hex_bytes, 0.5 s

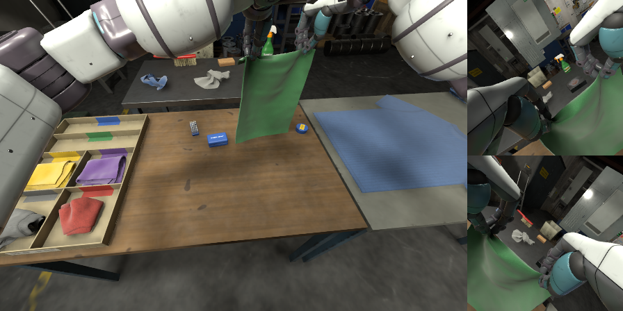R 233 219 639, -5 98 19, -42 -19 89, 0, tips 24 51 152, 31 72 154, 6 69 153. L 60 219 593, -5 98 19, 8 20 -98, 0, tips 23 -51 152, 31 -71 154, 6 -67 153. Base. Head -6 50. Camera 1405, 0 77 64, 100 0 0

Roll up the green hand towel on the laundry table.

8495EF922888820804FFF80080080080080080080080080084BA3193976981E801FFF800800800800800800800800800800800800800800
